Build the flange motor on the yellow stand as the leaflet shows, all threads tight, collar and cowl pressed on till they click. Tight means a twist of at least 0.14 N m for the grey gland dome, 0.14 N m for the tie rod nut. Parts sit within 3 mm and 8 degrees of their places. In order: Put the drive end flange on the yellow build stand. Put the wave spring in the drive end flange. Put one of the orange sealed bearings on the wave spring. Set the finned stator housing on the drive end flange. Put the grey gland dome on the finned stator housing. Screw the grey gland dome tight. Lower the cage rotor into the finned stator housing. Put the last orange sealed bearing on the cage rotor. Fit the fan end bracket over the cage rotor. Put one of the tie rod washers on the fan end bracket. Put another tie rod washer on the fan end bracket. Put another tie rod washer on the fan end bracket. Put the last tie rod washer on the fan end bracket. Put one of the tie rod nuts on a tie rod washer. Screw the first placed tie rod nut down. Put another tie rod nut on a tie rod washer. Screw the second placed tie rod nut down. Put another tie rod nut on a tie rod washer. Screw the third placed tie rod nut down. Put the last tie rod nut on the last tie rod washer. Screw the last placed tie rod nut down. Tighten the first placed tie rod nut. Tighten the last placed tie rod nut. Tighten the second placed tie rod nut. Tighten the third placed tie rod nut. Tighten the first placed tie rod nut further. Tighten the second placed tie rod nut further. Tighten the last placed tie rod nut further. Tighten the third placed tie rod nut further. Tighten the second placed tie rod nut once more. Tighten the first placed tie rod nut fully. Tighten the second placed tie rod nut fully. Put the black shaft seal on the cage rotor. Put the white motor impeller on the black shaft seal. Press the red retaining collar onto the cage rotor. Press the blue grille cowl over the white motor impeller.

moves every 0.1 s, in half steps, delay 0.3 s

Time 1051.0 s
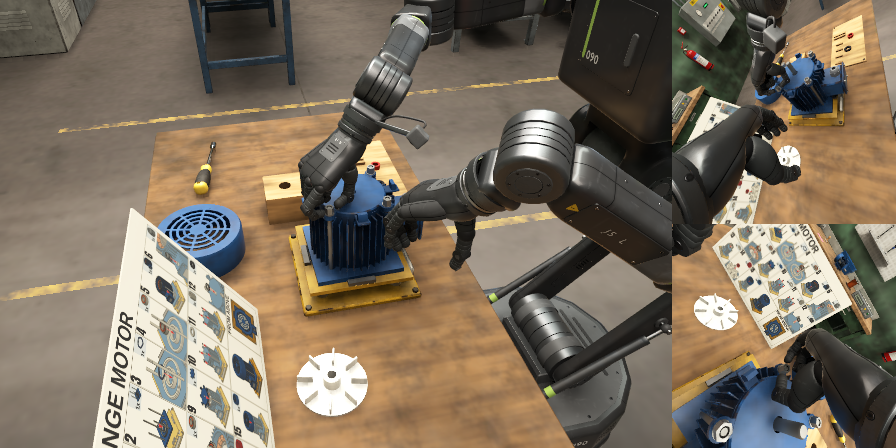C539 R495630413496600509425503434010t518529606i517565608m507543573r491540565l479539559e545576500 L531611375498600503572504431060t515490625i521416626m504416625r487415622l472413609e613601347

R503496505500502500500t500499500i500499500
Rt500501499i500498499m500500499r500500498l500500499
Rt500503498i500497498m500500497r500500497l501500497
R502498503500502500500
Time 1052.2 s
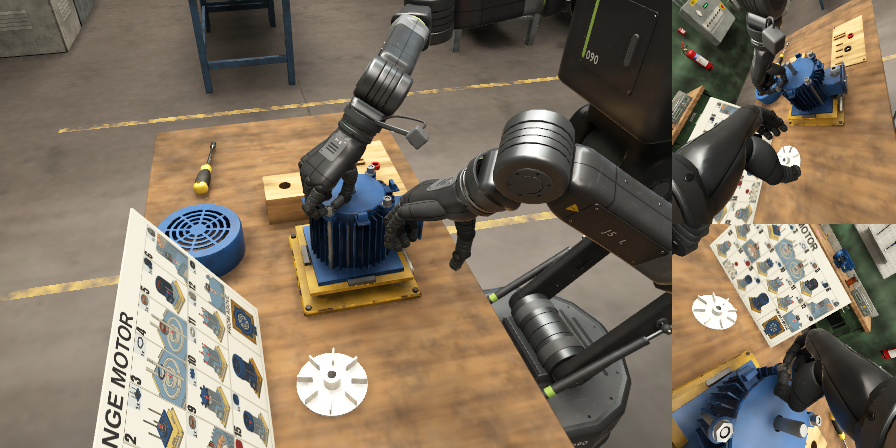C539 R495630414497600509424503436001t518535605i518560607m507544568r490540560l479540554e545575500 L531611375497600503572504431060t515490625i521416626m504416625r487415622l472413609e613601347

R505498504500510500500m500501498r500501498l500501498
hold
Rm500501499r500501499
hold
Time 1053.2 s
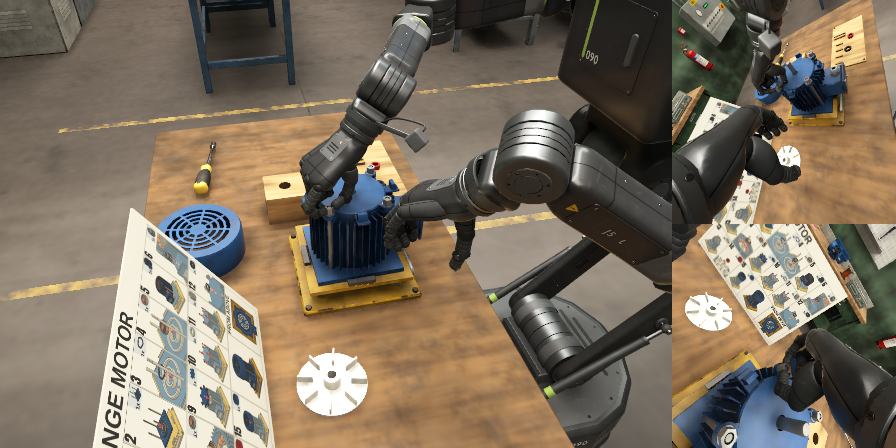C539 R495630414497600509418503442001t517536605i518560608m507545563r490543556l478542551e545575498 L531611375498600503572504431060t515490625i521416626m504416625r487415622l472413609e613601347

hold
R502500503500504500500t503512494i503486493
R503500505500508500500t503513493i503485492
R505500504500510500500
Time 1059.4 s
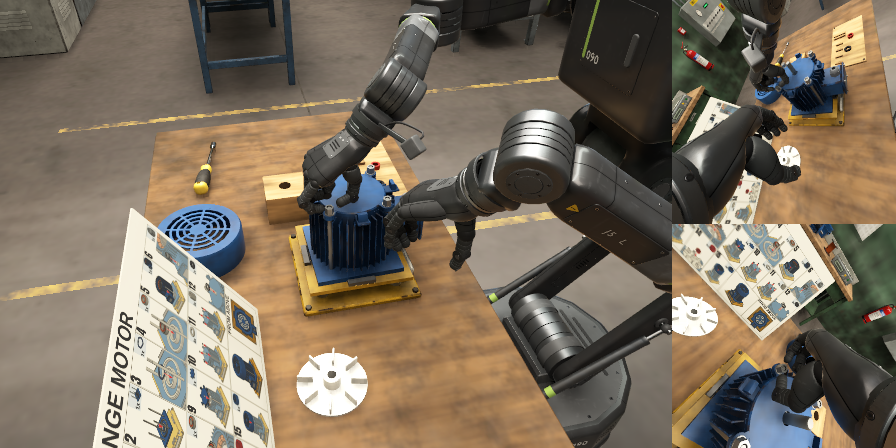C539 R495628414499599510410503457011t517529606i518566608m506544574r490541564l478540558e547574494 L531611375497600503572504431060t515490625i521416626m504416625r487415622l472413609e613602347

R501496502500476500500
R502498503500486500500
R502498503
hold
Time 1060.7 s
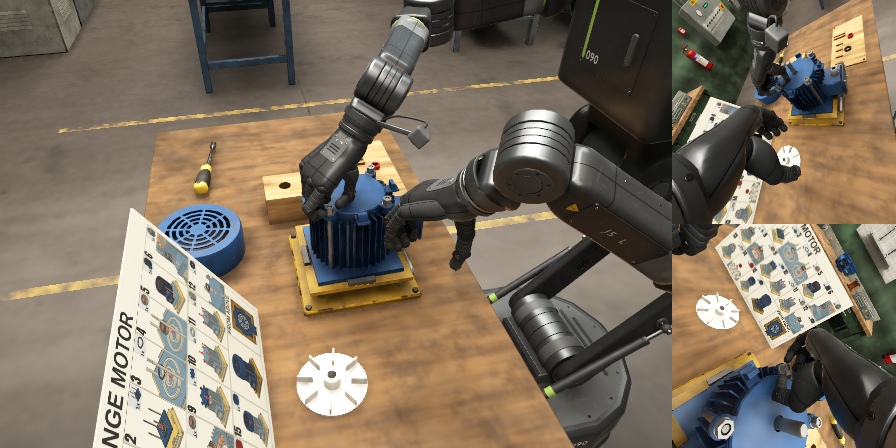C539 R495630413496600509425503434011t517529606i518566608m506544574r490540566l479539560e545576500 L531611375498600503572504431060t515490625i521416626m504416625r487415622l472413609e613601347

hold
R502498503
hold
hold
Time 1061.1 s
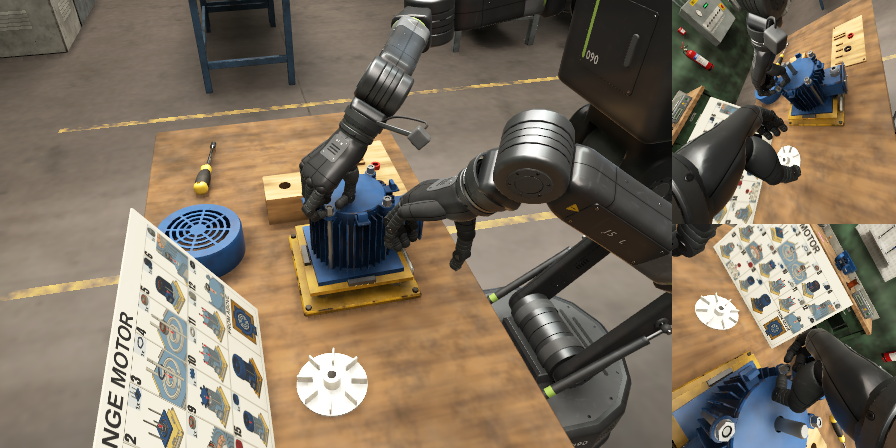C539 R495630413496600509425503434011t517529606i518566608m506544574r490540566l479539560e545576500 L531611375498600503572504431060t515490625i521416626m504416625r487415622l472413609e613601347

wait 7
R500496504
hold
hold
hold
hold
hold
hold
Rt500505501i500495500
hold
R502498503500502500500t500504500i500495499
hold
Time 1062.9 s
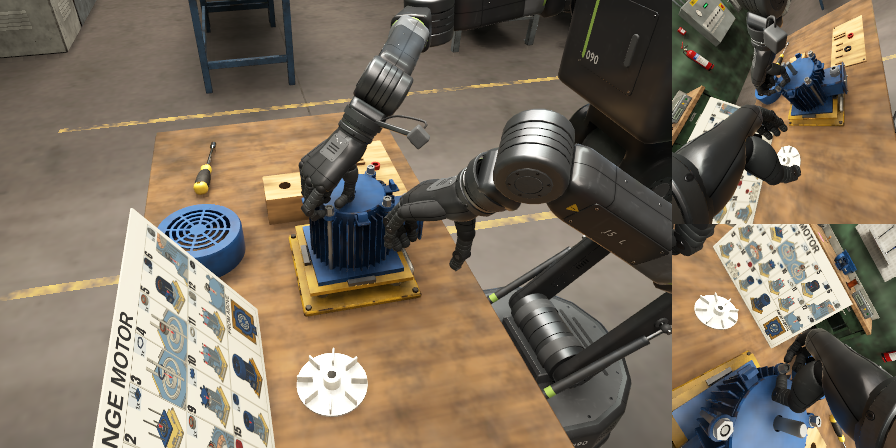C539 R495630414496600509425503434010t517529606i518565608m506544574r490540566l479539560e545576500 L531611375497600503572504431060t515490625i521416626m504416625r487415622l472413609e613602347

R502496503500502500500t500501500i500499500
Rt500498499i500497499m500500499l500500499
Rt501500498i501495497m500500497r500500497l501500498
Ri501495497l501501497
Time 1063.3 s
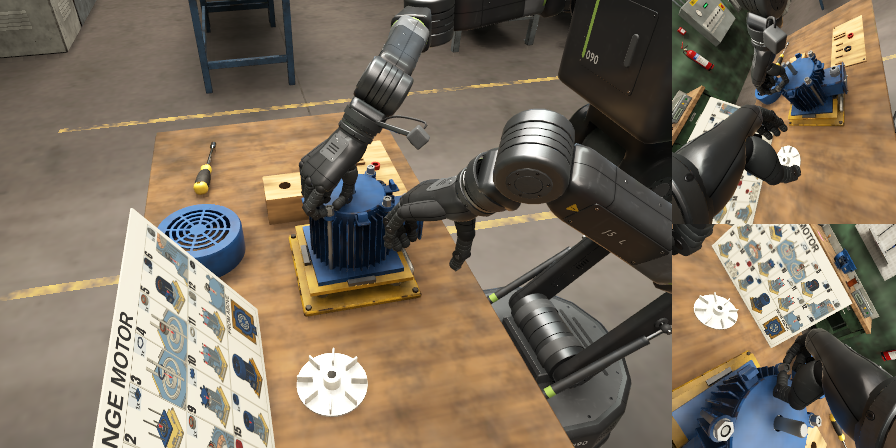C539 R495630414497600509424503435004t517534606i518561608m506544574r490540566l479539560e545576500 L531611375498600503572504431060t515490625i521416626m504416625r487415622l472413609e613602347

Rt500503499i501494498m500500497r500500497
Rm500500497r500500497l501500497
Rt500503500i501494498m500500497r500500497l500500498
R505498504500504500500t501505498i502492496m500500497r500500497l500500498
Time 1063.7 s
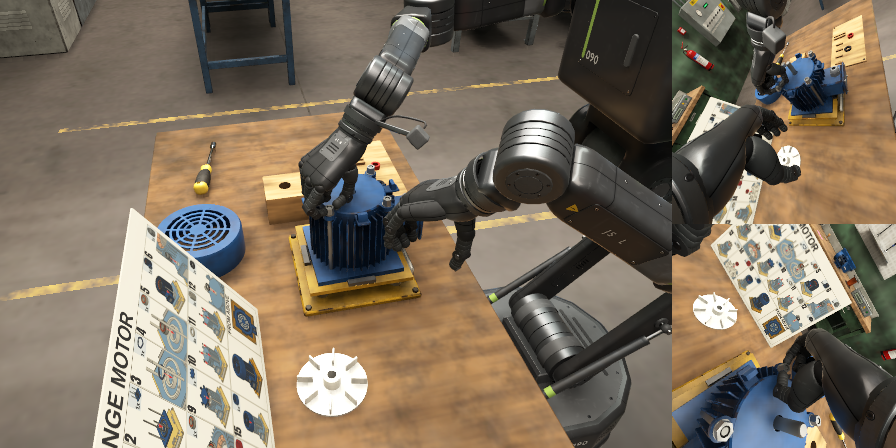C539 R495630414497600509424504435003t518534605i518560607m506544572r490540564l479539558e545576500 L531611375498600503572504431060t515490625i521416626m504416625r487415622l472413609e613602347

R505498504500508500500i502491495m500500497r500500497l500500498
R504498502500510500500t501506497i502490495m500500497l500501498
R504498502500510500500m500500497r500501498l500501498
Rm500500497
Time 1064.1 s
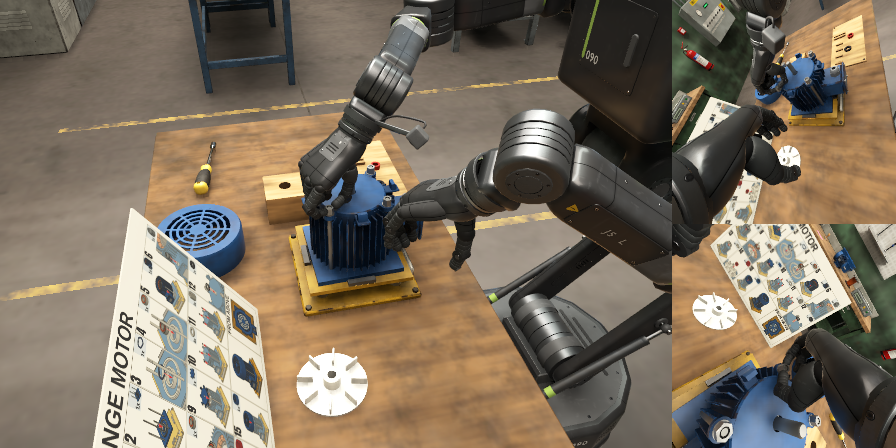C539 R495630414497600509423503436001t518535605i518560608m506544568r491540560l479539555e545576500 L531611375497600503572504431060t515490625i521416626m504416625r487415622l472413609e613601347

Rm500501498r499501499l500501499
Rr499501499l500501499
Rm500501499
Rt501507497i501489494r500501499
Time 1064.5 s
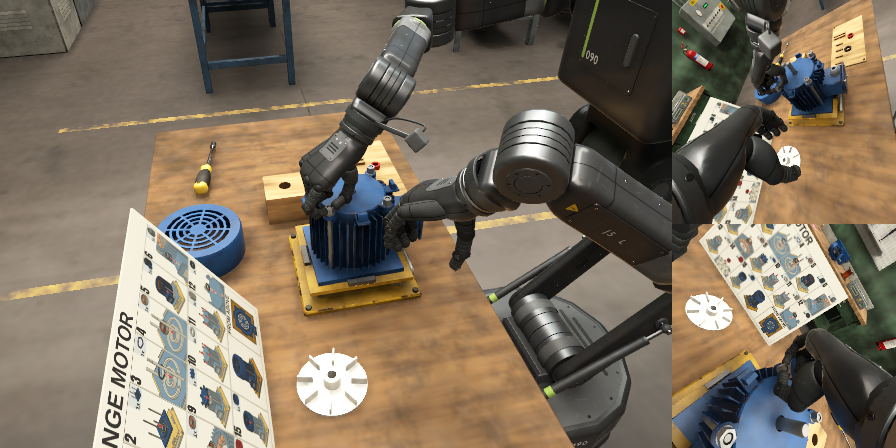C539 R495630414497599510420503441001t518535605i519559608m506544563r490541558l479541552e545576499 L531611375498600503572504431060t515490625i521416626m504416625r487415622l472413609e613601347

R505498504500504500500t501509496i502487493r500502499
R505498504500508500500t501510495
R506498503500510500500
R507500500500510500500i498487492
hold
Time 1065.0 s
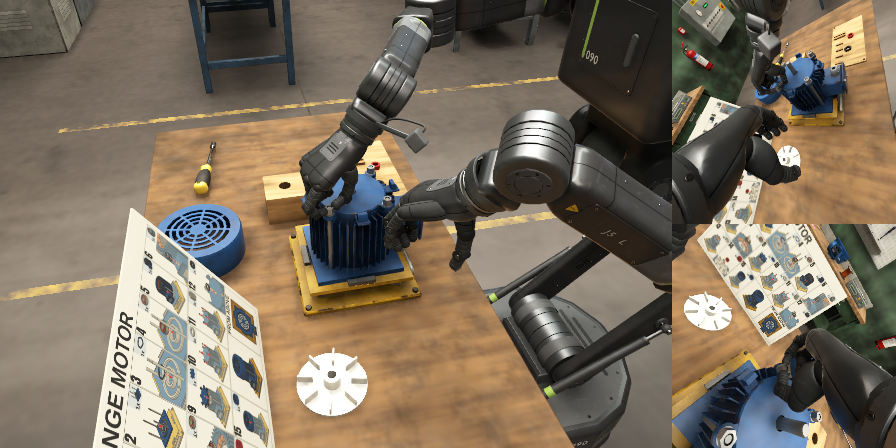C539 R495630414497599510419503442001t518536605i521559608m506545563r490542556l478541551e545576498 L531611375498600503572504431060t515490625i521416626m504416625r487415622l472413609e613601347

Rt502510495
hold
hold
R507500500499504498500t503512493i498485490
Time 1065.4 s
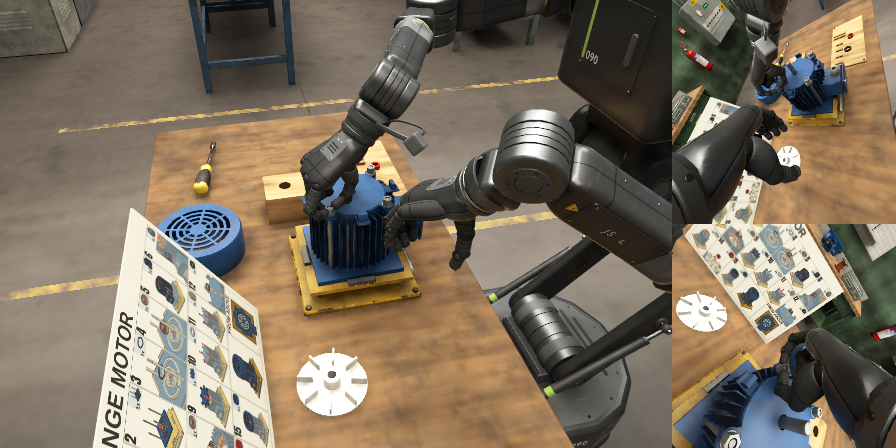C539 R495630414497599510415503447001t518536605i524559609m506545563r490543556l478541551e546576497 L531611375498600503572504431060t515490625i521416626m504416625r487415622l472413609e613602347

R509500499499508498500i498484490
R507500500500510500500t502513492e505494488
R505498504500508500500
R505498504500506500500
Rt503514492i504483489
hold
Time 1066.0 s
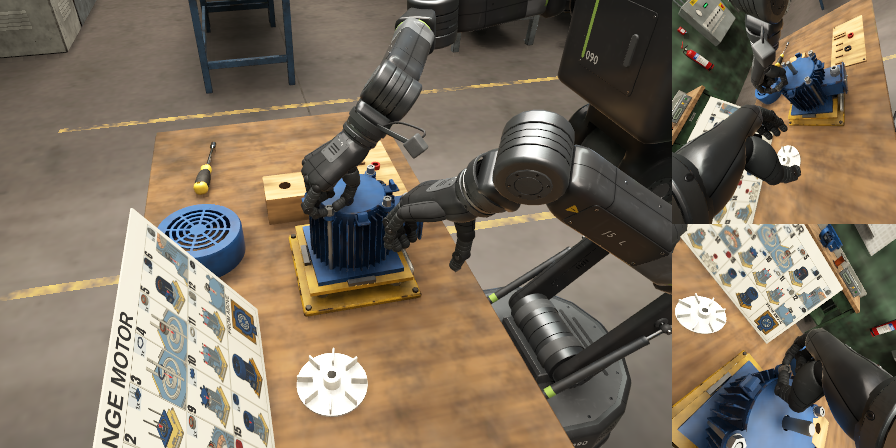C539 R495630413498600509413503450001t517536606i518559609m506545563r490543556l478541551e546575496 L531611375498600503572504431060t515490625i521416626m504416625r487415622l472413609e613601347

hold
R504498507500504500500
R504498507500506500500
R504498507502508499500i504482489
hold
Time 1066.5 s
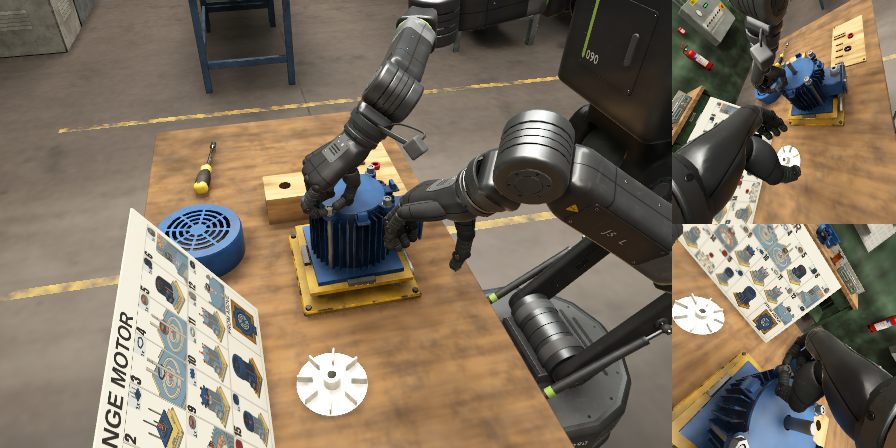C539 R495630413498600509412503452001t516536606i518559609m506545563r490543556l478541551e546575495 L531611375498600503572504431060t515490625i521416626m504416625r487415622l472413609e613601347

R506498506500504500500
hold
hold
hold
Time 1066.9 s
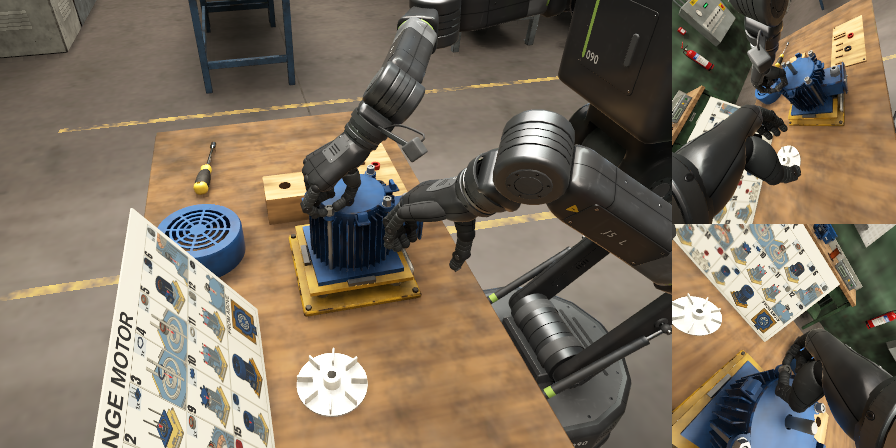C539 R495630413498600510410503455002t516536606i518559609m506545563r490543556l478541551e547575495 L531611375498600503572504431060t515490625i521416626m504416625r487415622l472413609e613601347

R504500507502504499500
R504500507502508499500
R503500510499508498500
R503500510499508498500t502514492i504481488
hold
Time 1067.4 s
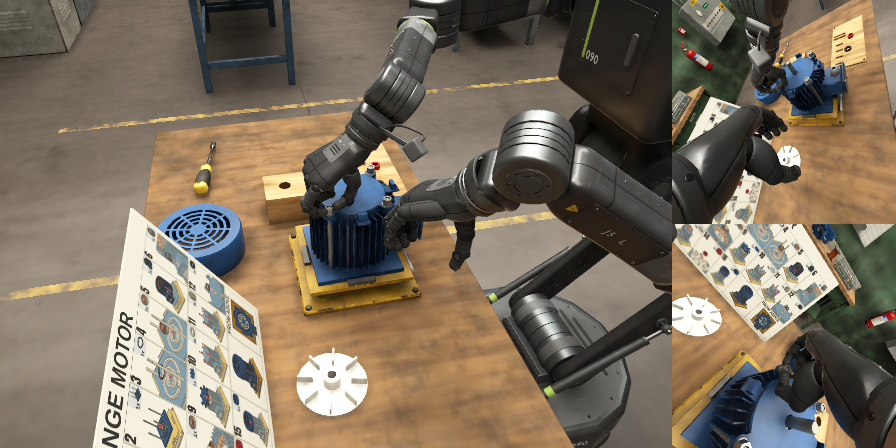C539 R495630413498600509410503456002t516536606i518559609m506545563r490543556l478541551e547575494 L531611375498600503572504431060t515490625i521416626m504416625r487415622l472413609e613601347

hold
R503500510502504499500
R503500510502506499500
R502500511502508499500
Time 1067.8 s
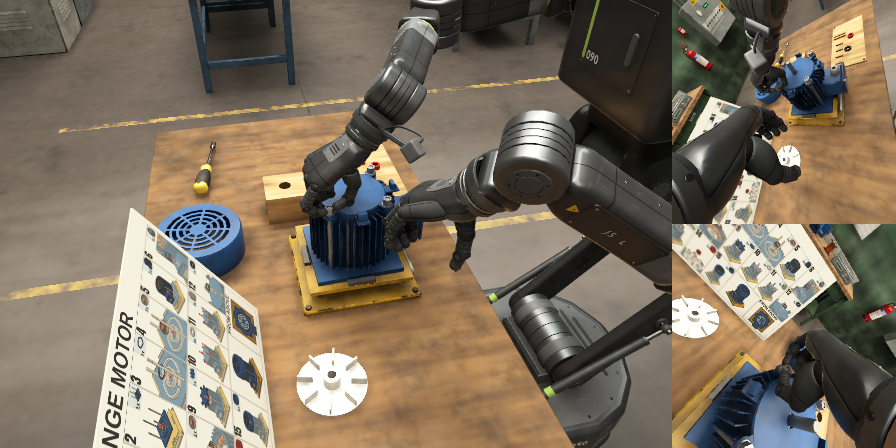C539 R495630413499600509408503460002t516536606i518559609m506545563r490543556l478541551e547575494 L531611375498600503572504431060t515490625i521416626m504416625r487415622l472413609e613601347

R502500511500508500500
hold
hold
R502500511502504499500
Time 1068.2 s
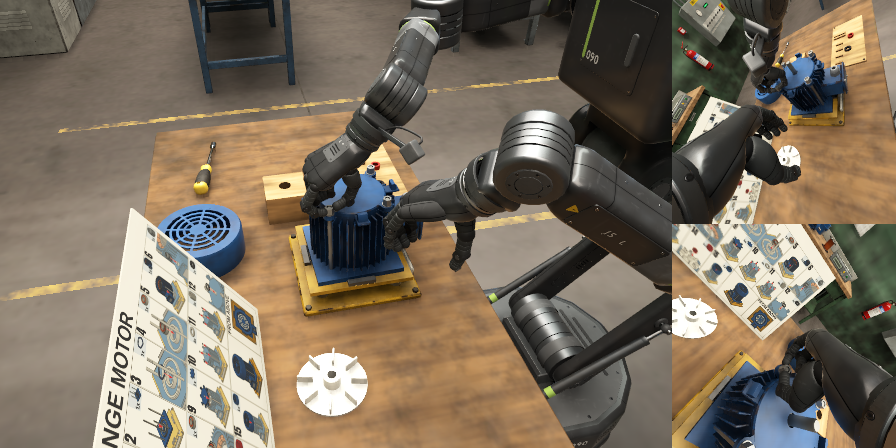C539 R495630413499600509407503462002t515536606i519559609m506545563r490543556l478541551e547575493 L531611375498600503572504431060t515490625i521416626m504416625r487415622l472413609e613601347

R502500511502506499500
R503502512502508499500
R503502512502508499500
hold
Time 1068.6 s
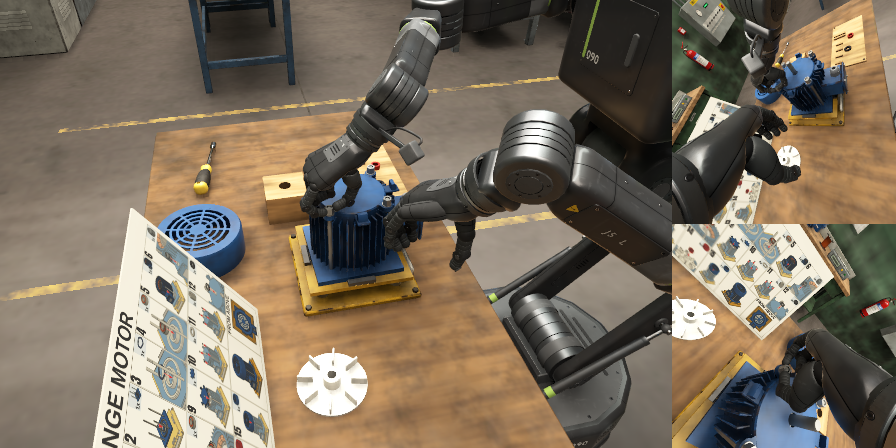C539 R495630413499600509407503465002t515536606i519559609m506545563r490543556l478541551e548575492 L531611375498600503572504431060t515490625i521416626m504416625r487415622l472413609e613601347

hold
R502502515500506500500
R502502515500508500500
R502502515501508497500
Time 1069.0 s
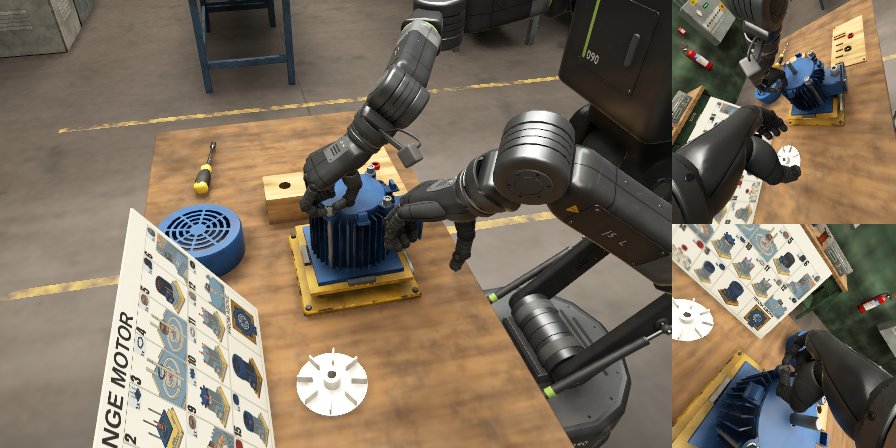C539 R495630413500600510405503467002t515536606i519560609m506545563r490543556l478541551e548575491 L531611375498600503572504431060t515490625i521416626m504416625r487415622l472413609e613601347

R502502515501508497500
hold
hold
R500502516502506499500
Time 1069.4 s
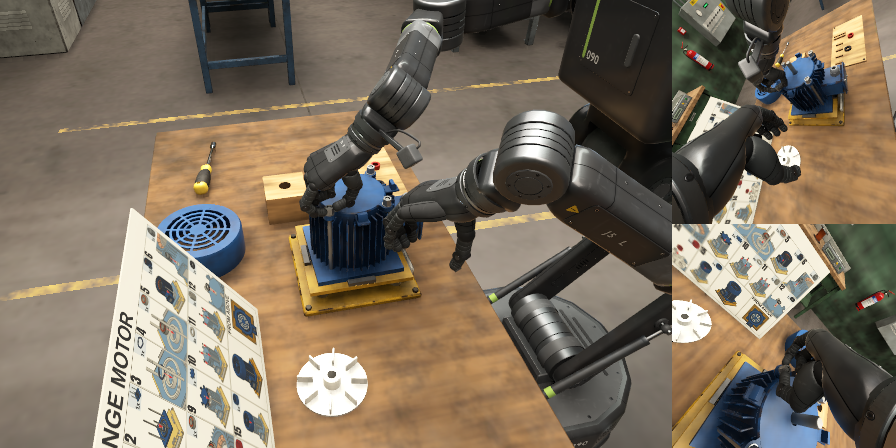C539 R495630413500600509405503470002t515536606i519560609m506545563r490543556l478541551e548575491 L531611375498600503572504431060t515490625i521416626m504416625r487415622l472413609e613601347

R500502516502508499500
R502502515502510499500
hold
R502502515502506499500
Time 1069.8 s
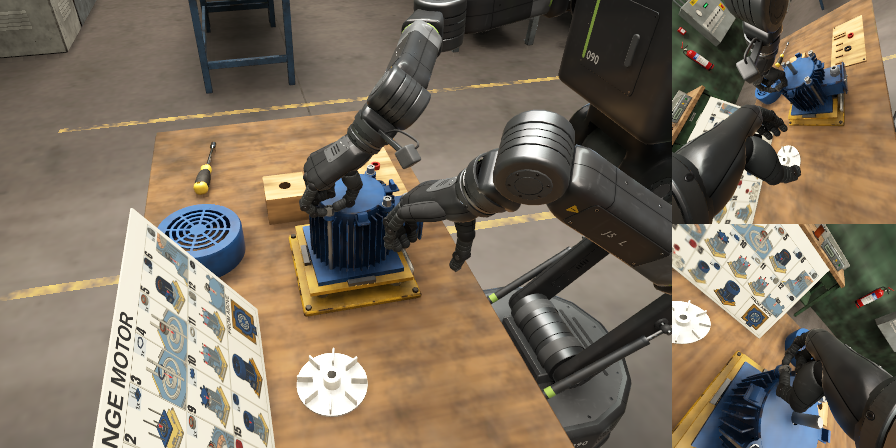C539 R495630413500600509404503473002t515535606i519560609m506545563r490543556l478541551e548575490 L531611375498600503572504431060t515490625i521416626m504416625r487415622l472413609e613601347

hold
hold
R501500518502500499500t503511494i502485491
R501498518502496499500t501504498i501494497
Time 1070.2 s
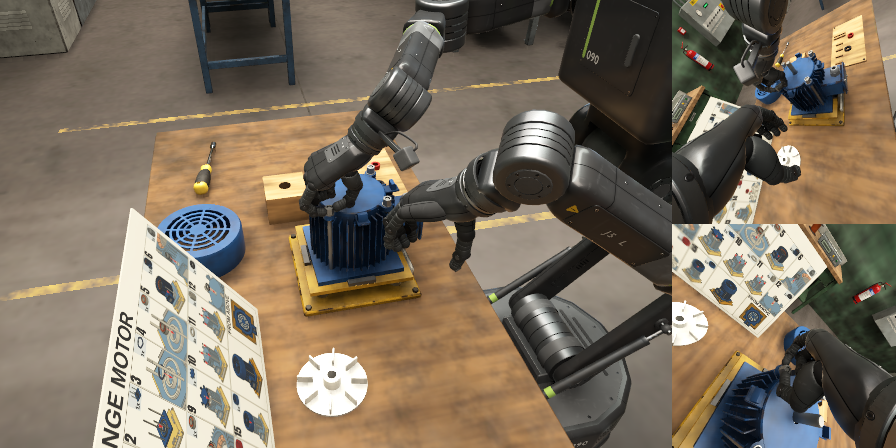C539 R495630413500600509403503475002t514536606i519560609m506545563r490543556l478541551e549575489 L531611375498600503572504431060t515490625i521416626m504416625r487415622l472413609e613601347

R501498518502494499500t500499500i499500500
R502498515500492500500t499498500i498501500
R503498510499492498500t499497501i499502500
R504496502499494498500t499496500i500502499
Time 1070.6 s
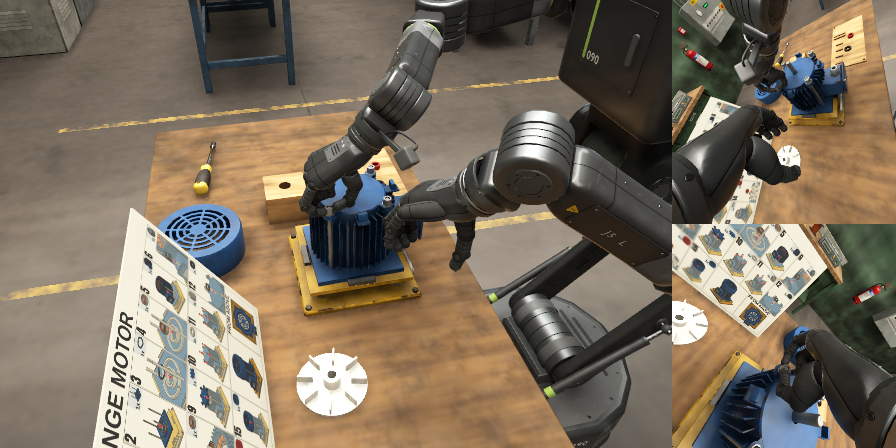C539 R495629413500600509404503474002t515536606i520560609m506545563r490543556l478541551e548575490 L531611375497600503572504431060t515490625i521416626m504416625r487415622l472413609e613601347

R503492498t500494501i500506499m500499502r500499501l500499501
R503488498t502496500i499505498m500499506r500500503l500499504
R501488502t503498500m500498507r500499504l500499503
Ri499499499m500499507r500497504l501499506
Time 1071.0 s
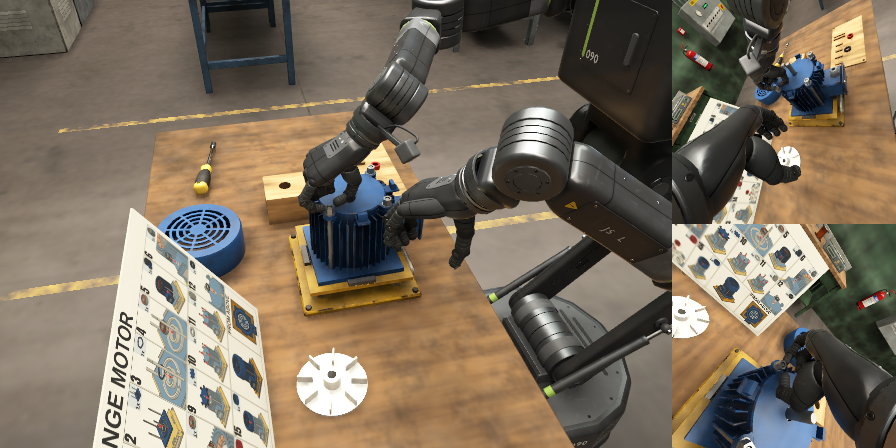C539 R495629415500600510405503469007t514532606i519563609m506545563r490543556l478541551e548575492 L531611375498600503572504431060t515490625i521416626m504416625r487415622l472413609e613601347

Rm500500506r500498505
R502498503r500499505l500499504
R502498503500498500500
R501498502499490503500r500500502
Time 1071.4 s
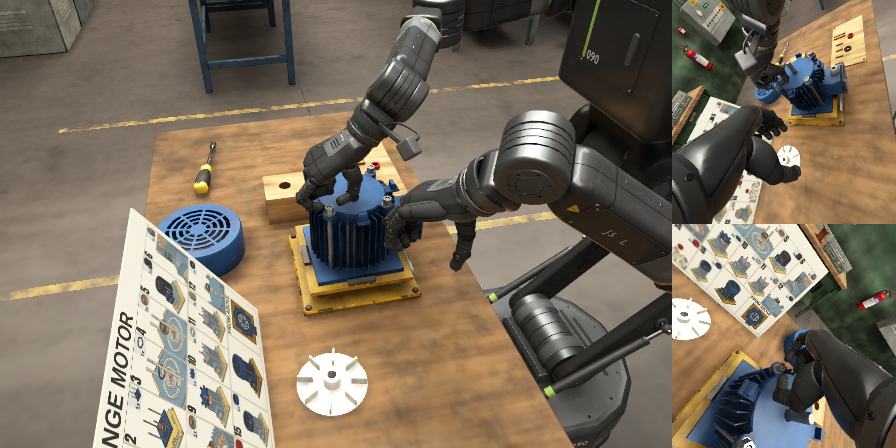C539 R495628415500600510405503469010t517529606i517566608m506543571r490540561l479540557e547574492 L531611375498600503572504431060t515490625i521416626m504416625r487415622l472413609e613601347

R500498500499482503500m500500501r500500502
R500498500499476503500r500500501e493496516
R500498500498472504500
R498498501496468505500
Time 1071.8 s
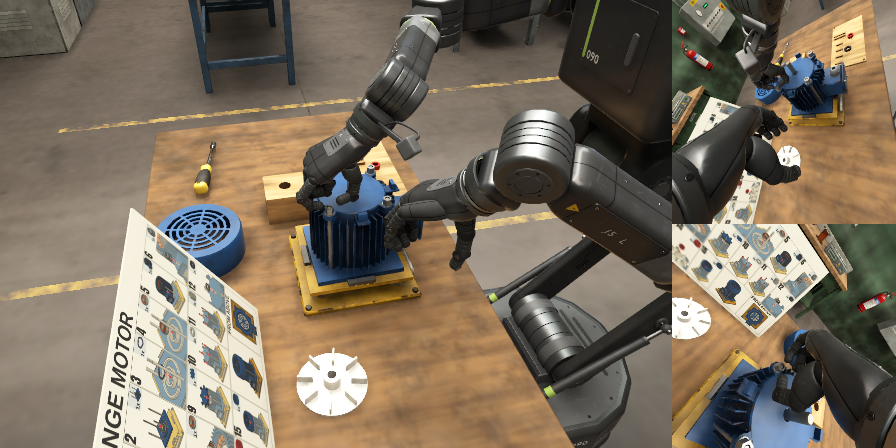C539 R495628415500600510406503466010t517529606i517566608m506543573r490540565l478539559e547574493 L531611375497600503572504431060t515490625i521416626m504416625r487415622l472413609e613601347

R500498500498468504500
R500498500498474504500
R500496500498480504500
R501498502498488501500
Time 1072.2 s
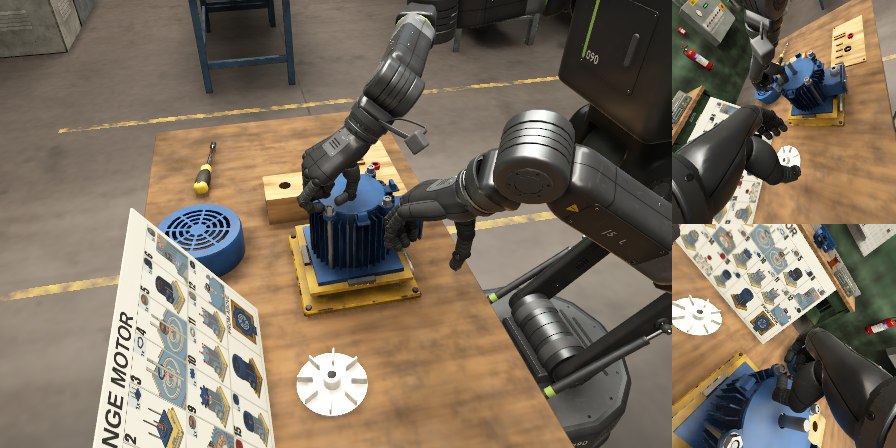C539 R495628414495600508414500449010t517529606i517566608m506543574r490540566l478539559e545574498 L531611375497600503572504431060t515490625i521416626m504416625r487415622l472413609e613601347

hold
R502498503
hold
R502498503
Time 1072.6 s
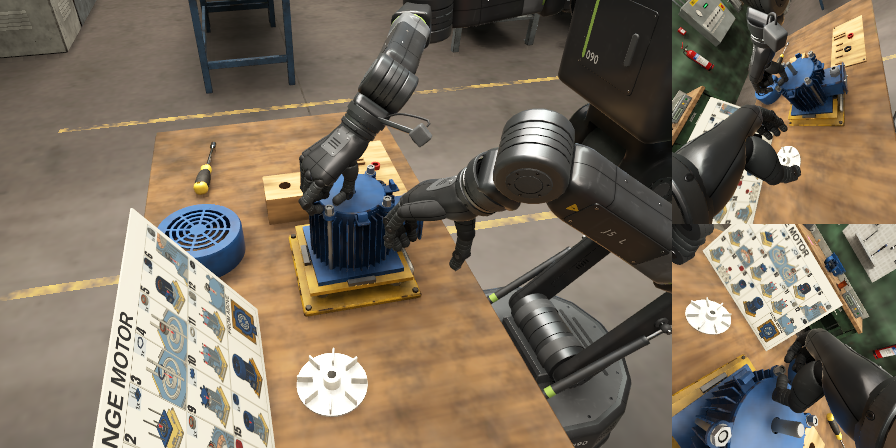C539 R494628413492600506423498436010t517529606i517566608m506543574r490540566l478539559e544575502 L531611375497600503572504431060t515490625i521416626m504416625r487415622l472413609e613601347

R502506503500502500500
R504512502500504500500
R503510501500504500500
R503502501500504500500
hold
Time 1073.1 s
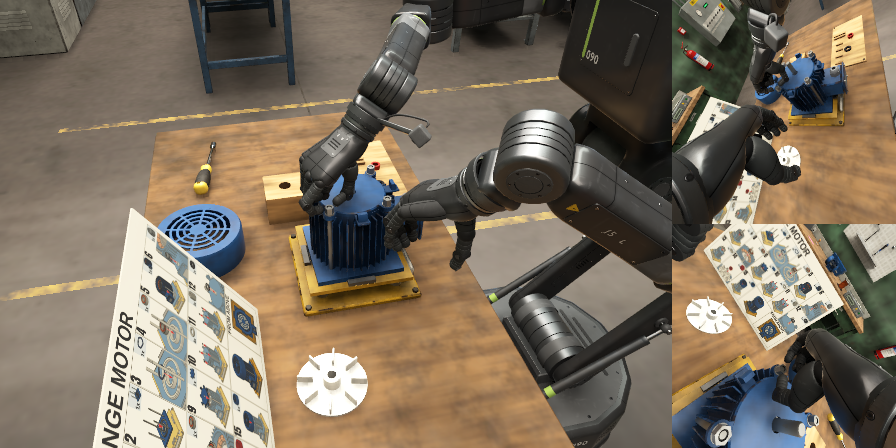C539 R494629414493600506422498437010t517529606i517566608m506543574r490540566l478539559e544576502 L531611375498600503572504431060t515490625i521416626m504416625r487415622l472413609e613601347

hold
hold
hold
hold
R501496502
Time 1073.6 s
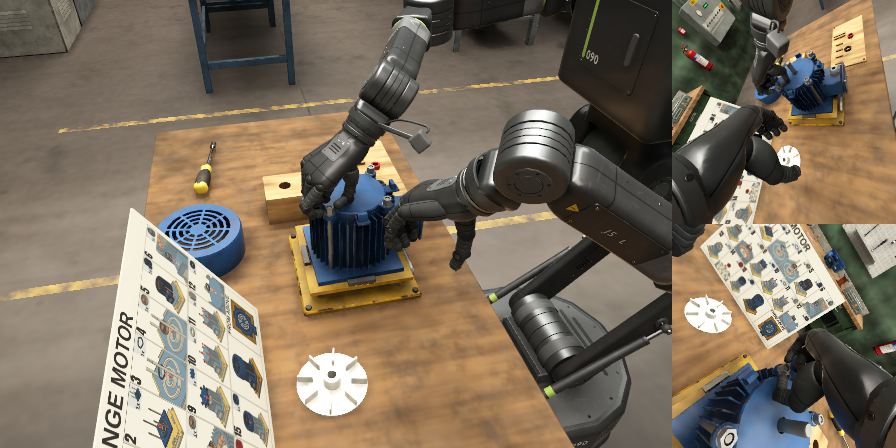C539 R494630413493600506421498439010t517529606i517566608m506543574r490540566l478539559e545576501 L531611375497600503572504431060t515490625i521416626m504416625r487415622l472413609e613601347

R499496503
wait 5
R502496503500502500500t501504500i501495500
hold
Ri501495500
Rt500502500i500497500
R501498502498502501500
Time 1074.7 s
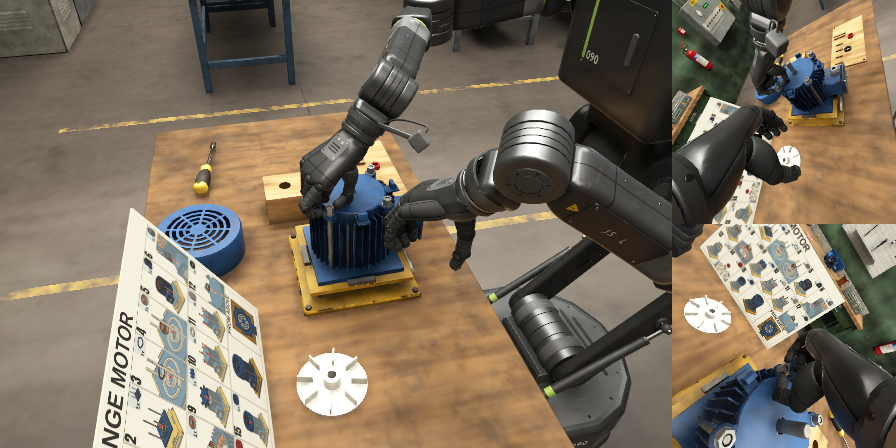C539 R494630414493600507420498439007t517531606i518563608m506543574r490540566l478539559e545576501 L531611375498600503572504431060t515490625i521416626m504416625r487415622l472413609e613601347

Rt500498500
R501498502500502500500t500501498i500497498m500500498r500500498l501500498
Ri501496498m500500497r500500497
Rt501504499i501495498m500500497r500500497l501501497
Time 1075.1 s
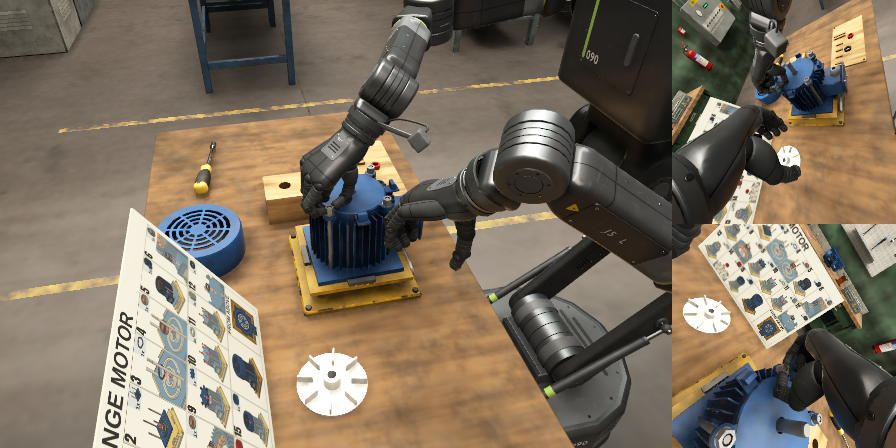C539 R494630414493600506420498440003t517533606i518560608m506543574r490540566l478539559e545576501 L531611375497600503572504431060t515490625i521416626m504416625r487415622l472413609e613601347

Rm500500497r500500497
Rt501505499i501496499m500500497r500500497l501501498
R501498502500504500500t501507497i501493497m500500497r500500497l500500498
R501498502500508500500m500500497r500500497l500500498
